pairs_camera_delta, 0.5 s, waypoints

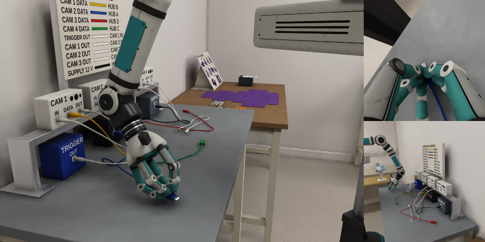R -30 161 733, 53 83 -16, -60 50 62, 19, tips 0 -14 144, 9 -3 143, 15 13 145, -15 12 145, -9 -3 143. Base. Camera 401, 0 -96 -29

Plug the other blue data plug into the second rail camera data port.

position x=+0 y=-7 z=-2 rotation rx=+0.0 ry=+0.0 rz=-0.1 grip=-14 thumb thumb_x=+0 thumb_y=+1 thumb_z=+0 index index_x=-2 index_y=+0 index_z=-1 middle middle_x=-7 middle_y=-1 middle_z=-2 ring ring_x=+7 ring_y=-1 ring_z=-2 little little_x=+2 little_y=+0 little_z=-1
